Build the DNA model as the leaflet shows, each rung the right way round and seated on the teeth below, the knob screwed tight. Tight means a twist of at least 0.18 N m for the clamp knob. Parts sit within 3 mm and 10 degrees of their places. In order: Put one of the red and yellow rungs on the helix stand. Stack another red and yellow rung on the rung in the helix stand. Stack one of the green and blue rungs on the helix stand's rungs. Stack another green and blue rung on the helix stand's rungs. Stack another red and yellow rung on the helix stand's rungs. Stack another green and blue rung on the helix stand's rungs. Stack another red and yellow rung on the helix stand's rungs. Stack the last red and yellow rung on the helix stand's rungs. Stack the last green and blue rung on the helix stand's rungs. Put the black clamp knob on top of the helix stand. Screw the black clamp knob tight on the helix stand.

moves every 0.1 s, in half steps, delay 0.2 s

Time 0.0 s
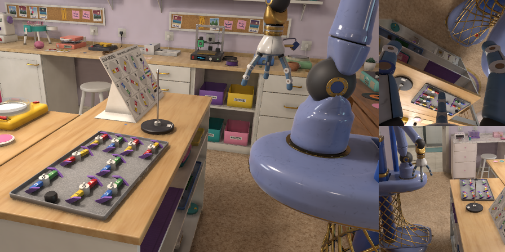C522 R561562510500600499481499402142t500418647i571541647m429541647e595460447

hold
R500494500
R500480500e502482499
R500464500e498464501
R500454500e500456500
R500450500e506458499
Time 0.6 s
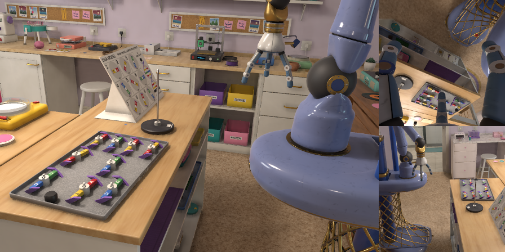C522 R561556510500600499481499402142t500418647i571541647m429541647e596456447

R500454500e504460500
R500464500e496460500
R500478500e488464503
hold
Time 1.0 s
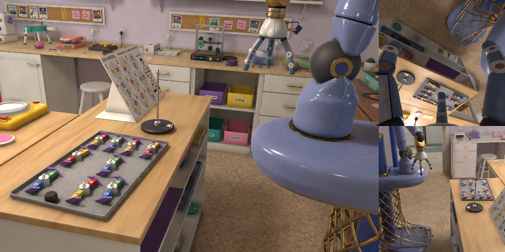C522 R561548510500600499481499402142t500418647i571541647m429541647e596447446

R500500500
hold
hold
hold
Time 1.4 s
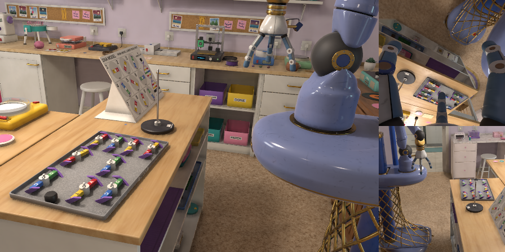C522 R561547510500600499481499402142t500418647i571541647m429541647e595445447

B502500500
B509500500
B518499500
B527499500
B533499500
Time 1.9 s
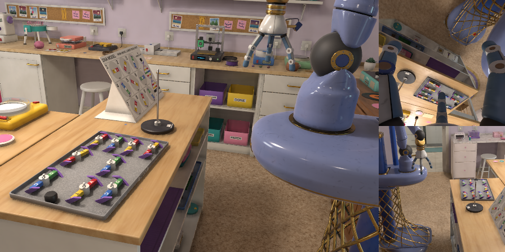C522 R557547510500600499481499402142t500418647i571541647m429541647e591445448

B539499500
B542498500
B543498500
B541499500
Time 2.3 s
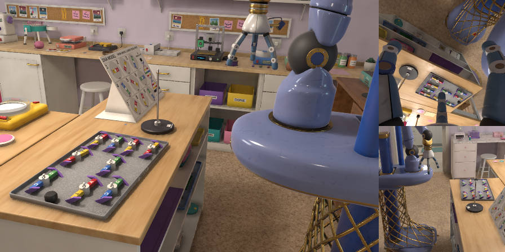C522 R543547514500600499481499402142t500418647i571541647m429541647e575445451

B539499500
B534499500
B525499500
B516499500
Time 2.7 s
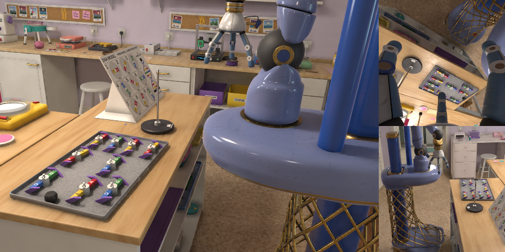C522 R525547518500600499481499402142t500418647i571541647m429541647e559445455

B508500500
hold
hold
hold
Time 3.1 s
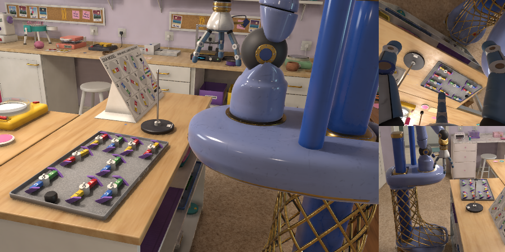C522 R520547519500600499481499402142t500418647i571541647m429541647e554445456

hold
hold
hold
Rt500498498i498499499m502499499
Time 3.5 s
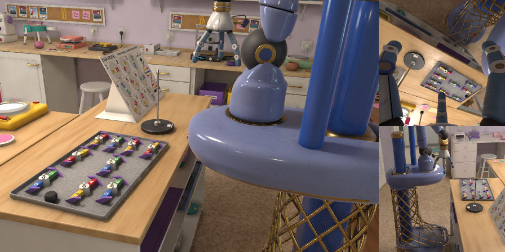C522 R520547519500600499481499402142t500418647i571541647m429541647e554445456

Rt500513504i485492505m515492505
Rt500522507i485491505m515491505
Rt500522506i485491504m515491504
Rt500520504i485491503m515491503
Ri485491502m515491502
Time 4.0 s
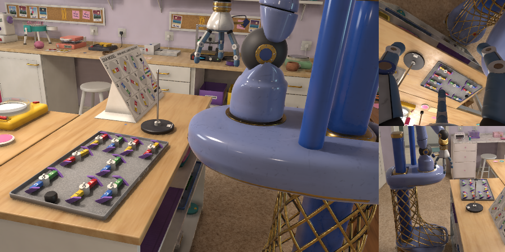C522 R520547519500600499481499402114t500436652i557533651m443533651e554445456

Rt500510501i485491501m515491501
Rt500507500i485491500m515491500
Rt500506499i485491499m515491499
Rt500506498i485492498m515492498
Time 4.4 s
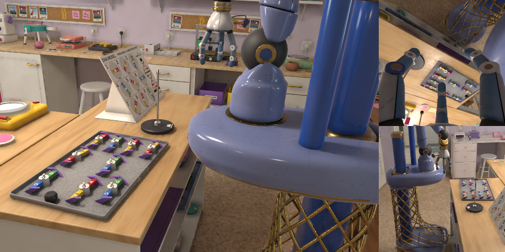C522 R520547519500600499481499402082t500449654i542524653m458524653e554445456

Rt500507498i485492497m515492497
Rt500509497i486492496m514492496
R497502499t500509497i488493497m512493497
R483514494t500509496i489494497m511494497
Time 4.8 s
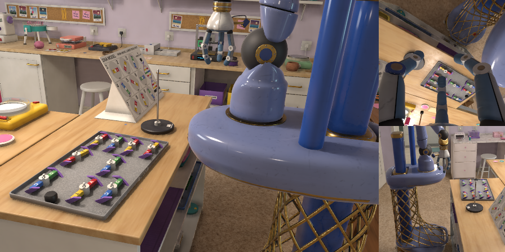C522 R520547519500600499481499402051t500457652i525514650m475514650e554445456

R461530485500502500500t500508497i491495498m509495498
R439546478501512502500
R424556472501526506500t500503499
R420560470502542508500t500501499
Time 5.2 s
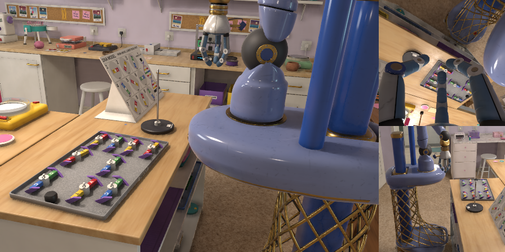C522 R514552517500600499479499402024t500468648i512507647m488507647e545444457

R422562469504552511500
R420564470507558512500
R421562472506560510500
R419560471508560509500
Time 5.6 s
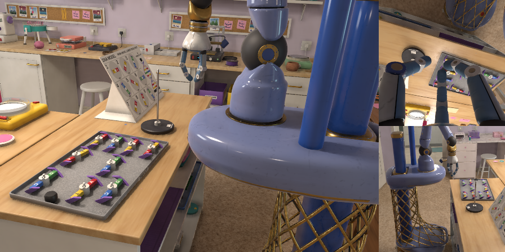C522 R496565511495600503448500414020t500470647i510506647m490506647e525446457

R418560469510558510500
R418560469510558510500
R418560469509560508500e402550455
R416560470510560506500e399566436
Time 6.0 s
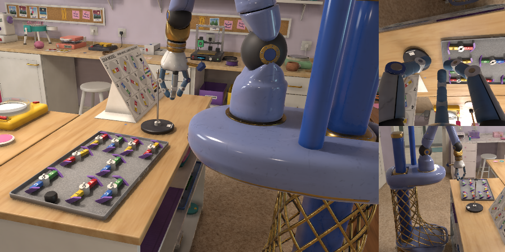C522 R479579504493599512416501445020t500470647i510506647m490506647e504453452

R416560470510558506500e405578423
R414562471512558505500
R415564473511556503500
R422572473508548502500
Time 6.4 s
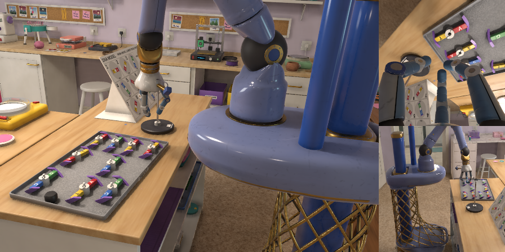C522 R461593498498597523401501488020t500470647i510506647m490506647e481471434

R437576474506536503500
R460566484504522502500
R484550493
R496528498
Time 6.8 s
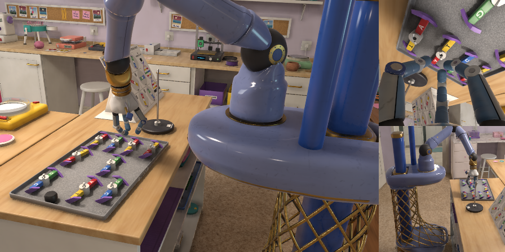C522 R446610493507596528402500522020t500470647i510506647m490506647e470494423

hold
hold
hold
hold
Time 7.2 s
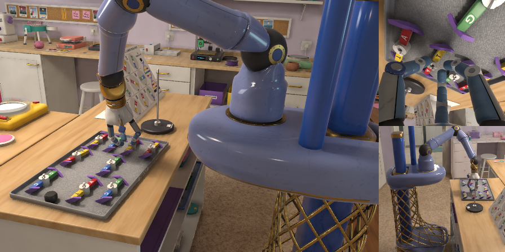C522 R445613492506596528402500522020t500470647i510506647m490506647e468496424

hold
hold
R498498501
hold
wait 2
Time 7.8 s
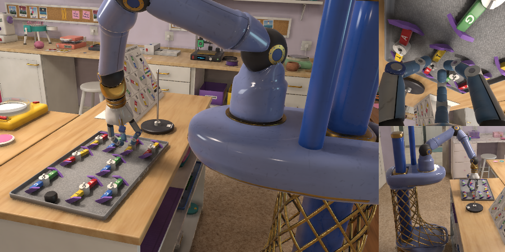C522 R445613492506596528402499522020t500470647i510506647m490506647e468496424

R504516502
R505532504502502499500e488528503
R502534503e488528500
R502528499e491518505
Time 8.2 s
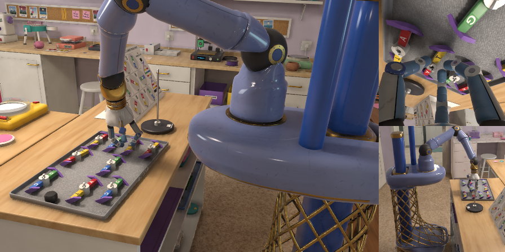C522 R445617493506596529403500523020t500470647i510506647m490506647e467499424

R503516501e496508505
Re498504501
hold
hold
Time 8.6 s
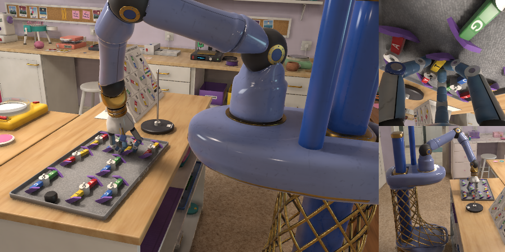C522 R446621493507596529403500523020t500470647i510506647m490506647e466501425

Rt500503500i497498500m503498500
Rt500505500i495497500m505497500
hold
Rt500505500i495497500m505497500
Rt500505500
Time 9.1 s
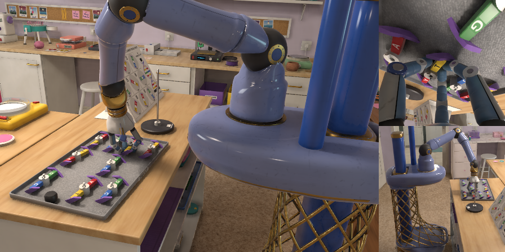C522 R446620493506596529403500523012t500474646i507504647m493504647e466501425

Rt500501500i498499499m502499499
Rt500508496i487493491m513493491
Rt500517492i477487482m523487482
Rt500523488i471484474m529484474
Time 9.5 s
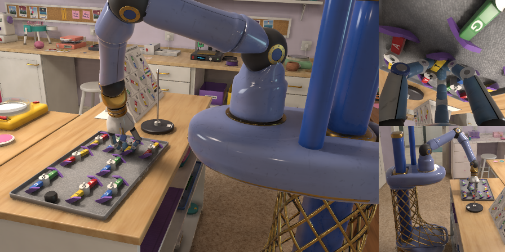C522 R446620493506596529403500523009t500476647i506503647m494503647e466501425

hold
Ri472485476
Rm528485476
R500496500
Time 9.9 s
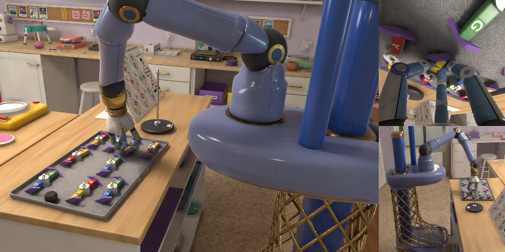C522 R446620493506596529403500523006t500478645i505502646m495502646e466501425

R500482500
R500466500
R501452502
R503448505
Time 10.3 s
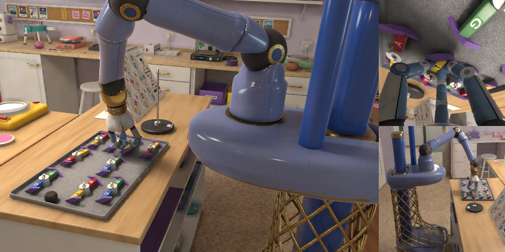C522 R446617493506596529403500523006t500478645i505502646m495502646e467499424

R502466503
R500488500
hold
hold
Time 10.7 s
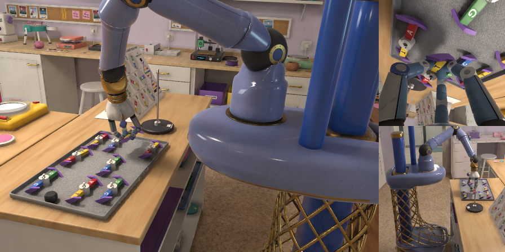C522 R446609494506596529403500523006t500478645i505502646m495502646e470494423

R505478513
R510452525500498500500
R514428536500496500500e520456511
R516410544500496500500e527450510
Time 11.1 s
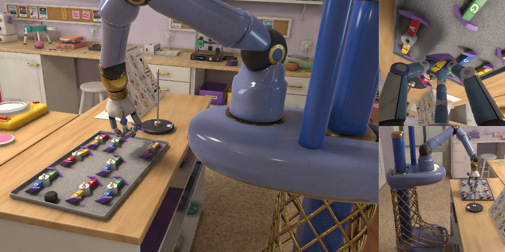C522 R447602497506596529402500521006t500478645i505502646m495502646e471490424

R520404546502494499500e532446512
R522406547502494499500e533448513
R520404546502494499500e533450513
R518402547502494499500e534454515
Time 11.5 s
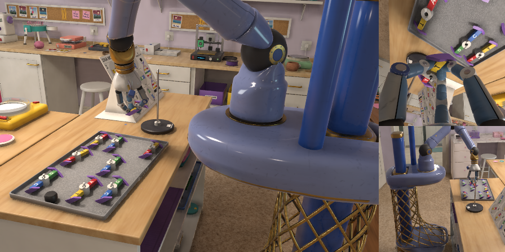C522 R451584506504596529402499518006t500478645i505502646m495502646e478478427

R518404552502494499500e533460518
R518408559502494499500e527464523
R522422570502494499500e518470536
R528440581502494499500e512478549
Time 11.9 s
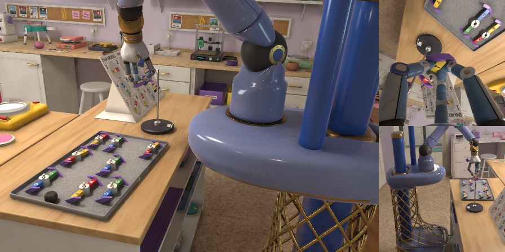C522 R455563518502595530401499513006t500478645i505502646m495502646e485468432

R531462590503494501500e504488560
R532482588503494501500e497496562
R525500571
R516514544
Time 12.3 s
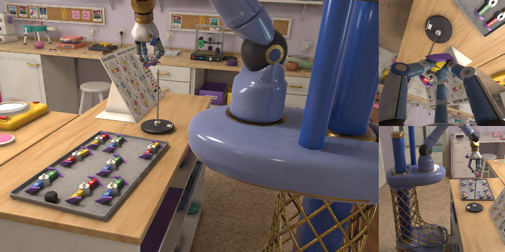C522 R462554539501595531400498508006t500478645i505502646m495502646e486465445

R509524523
R503526510
R502518503
R500506500
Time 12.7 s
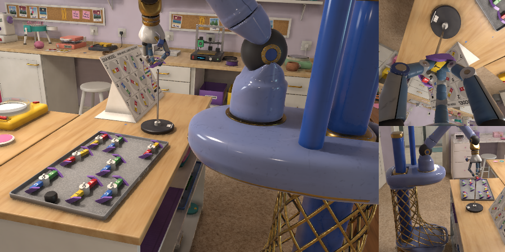C522 R464558543501595531400498508006t500478645i505502646m495502646e484466451

hold
hold
R501502497502500499500
R501506495
R501508495
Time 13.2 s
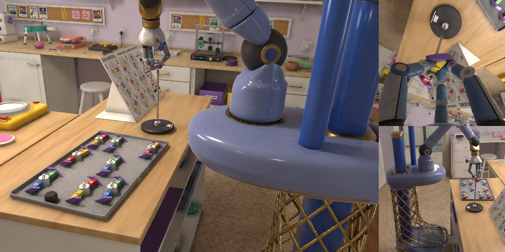C522 R464559543501595532400498508006t500478645i505502646m495502646e484467451

R500508500
R501506502
R500502500
hold
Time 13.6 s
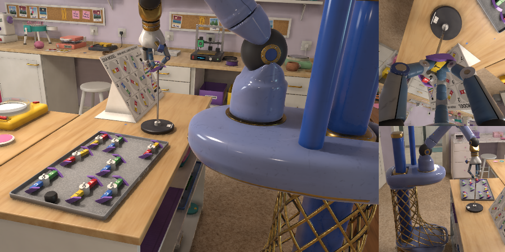C522 R464561543501595532400499508006t500478645i505502646m495502646e484467451

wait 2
R498500501
R498506501
R500512500
R500508500
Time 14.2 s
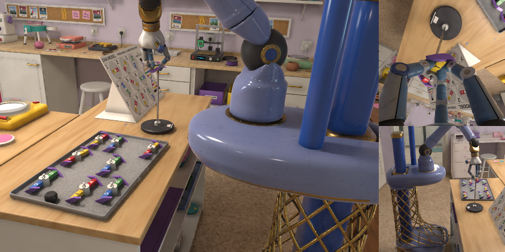C522 R464561543501595532400499508006t500478645i505502646m495502646e483467451

R500502500
hold
hold
R502500499497500499500
R501502497496500500500
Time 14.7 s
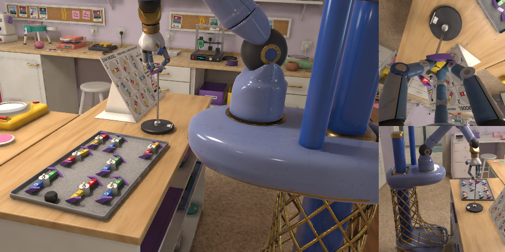C522 R464563543501595532400499508006t500478645i505502646m495502646e483468452

R501512497496500500500
R500526500
R501550502
R501574502t500511494m528490478e474528519
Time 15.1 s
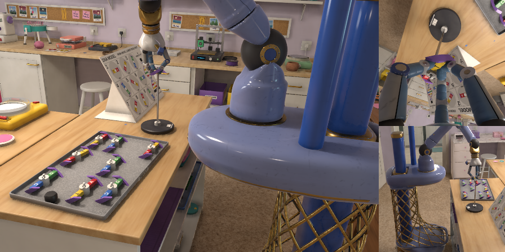C522 R464566542501595530400499508000t500487642i505497645m495497645e482469454

R500586500e472534523
R499592498503498501500t500495505i499505502m501505502e475534528
R502594499e476536535
R504594500t500496504e479538540
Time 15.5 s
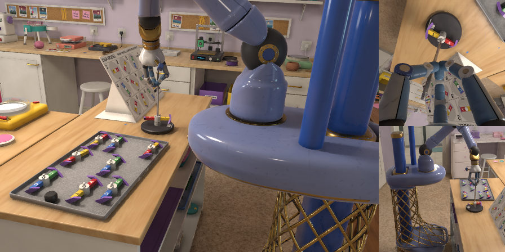C522 R464582543502595530400499508000t500487642i505497645m495497645e476476459

R504594500t500501502
R503590498501498502500t500504500
R500570500t500505500i497500499m503500499
R500552500t500505500
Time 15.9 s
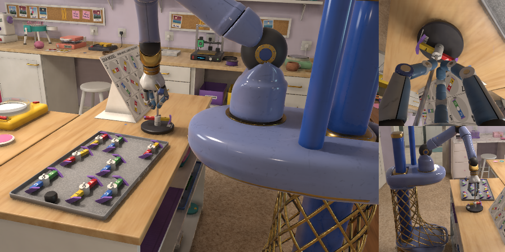C522 R465603543502595531400499507004t500483647i507502648m493502648e472485469

R500534500t500505500
R498520501t500505500
R498510501500502500500t500505500
R497504502502504499500t500506500
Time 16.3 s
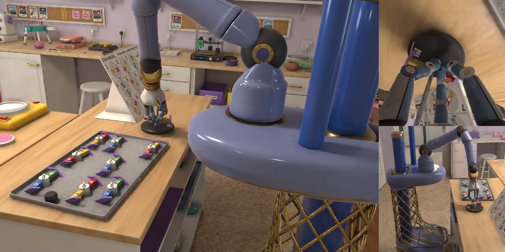C522 R464614543501595531400499506000t500490647i507502648m493502648e471489474

R498502501500504500500t500505498i492497496m508496496
R500500500t500513492i481490487m519490487
Rt500519488i475486481m525486481
Rt500524484i469483473m531483473
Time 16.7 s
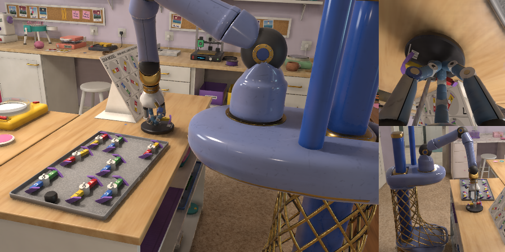C522 R464615543502595531400499509000t500492648i506503648m494503648e470491473

Rt500507495i485492489m515492489
Rt500492498i506504500m494504500
hold
Rt500491499i504503500m496503500
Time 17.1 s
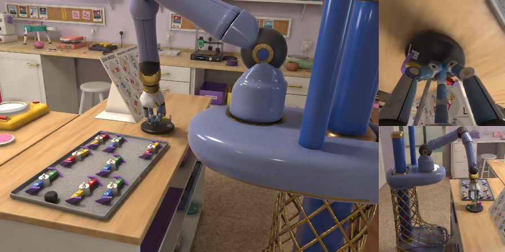C522 R464614543502595531400499509000t500491646i506503647m494503647e470491473

Rt500487502
Rt500485502
Rt500487502
hold
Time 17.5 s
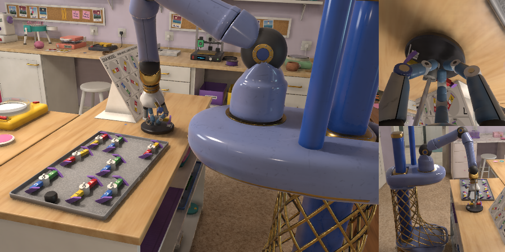C522 R464614543502595531400499509016t500475646i510506647m490506647e470491473

hold
hold
R500484500
R498470501
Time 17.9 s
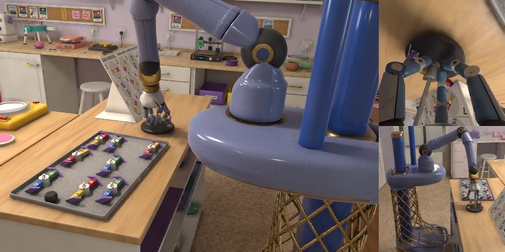C522 R464614543502595531400499509019t500470647i510506647m490506647e470491473

R500464500500502500500
R499466498500508500500
R501478502500524500500e479518459
R501490502500542500500e466544453
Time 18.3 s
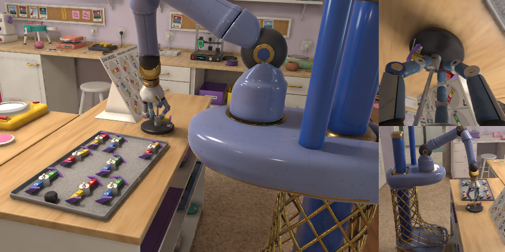C522 R464607543502595531401499511019t500470647i510506647m490506647e471487469

R501496502500554500500
R503498501502560499500
R503500501502562499500
R504500502500562500500
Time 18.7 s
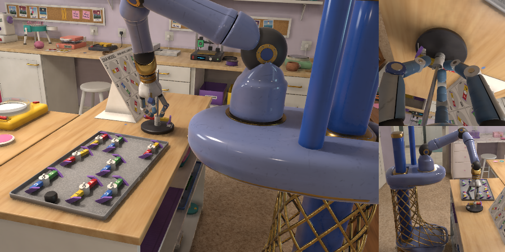C522 R465606543514595528412499548019t500470647i510506647m490506647e464498460

R505502504498562501500m498497499
R507502505498562501500m495492499e490546515
R511502503500562500500m492491500
R511504503500564500500m489493502
